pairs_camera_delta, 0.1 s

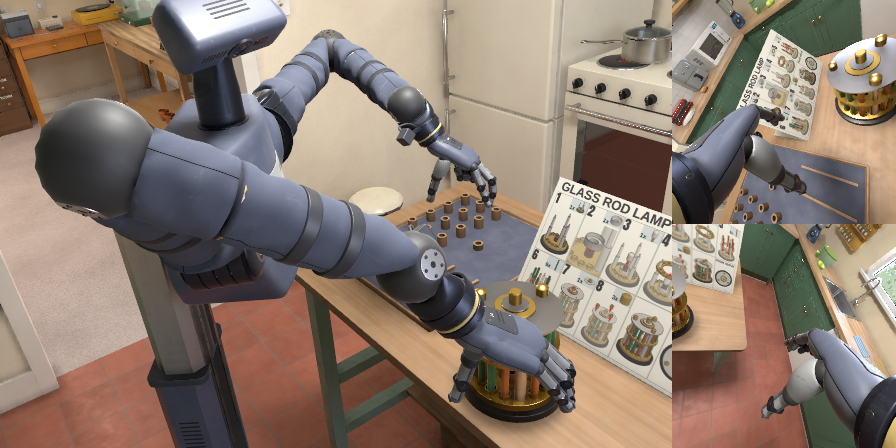R 201 196 734, 11 86 49, 99 -8 -8, 96, tips 15 -12 123, 21 106 124, 4 106 125, -13 107 122, -28 104 102. L 252 -52 1276, 11 86 49, -95 -6 31, 96, tips 15 12 123, 24 -105 124, 6 -106 125, -10 -40 66, -21 -39 59. Base. Camera 892, -11 -86 -49

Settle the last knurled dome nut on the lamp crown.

done
